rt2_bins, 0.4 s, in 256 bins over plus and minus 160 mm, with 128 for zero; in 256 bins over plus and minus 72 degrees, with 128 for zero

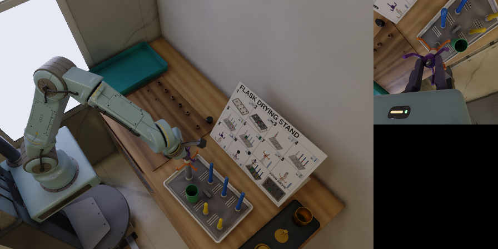R 478 -360 239, 36 -14 -92, -41 -91 -2, 24. Base. Camera 245 -743 1145, 29 45 -84, 80 -60 -5

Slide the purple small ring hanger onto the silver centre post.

0 128 128 128 128 128 128 120 128 128 128
